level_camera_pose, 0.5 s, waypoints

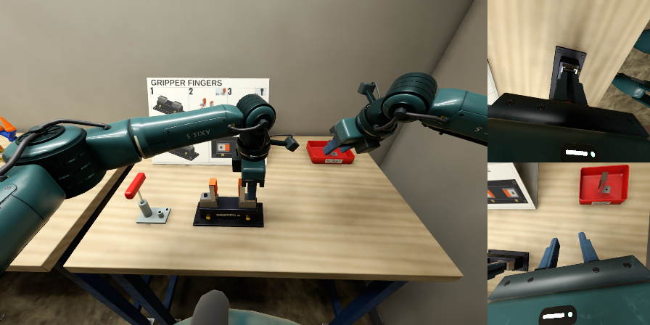R 241 299 425, -13 85 52, 97 1 22, 38. L 20 371 342, 0 100 0, -3 0 -100, 9. Base. Head -8 39. Camera 469, 0 63 78, 100 0 0
R560575356487585552597501522038 L505593335500600500497500400009 B500500500 E500500

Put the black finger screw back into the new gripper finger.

R560575356487585552597501523038 L505594335500600500497500400034 E499499
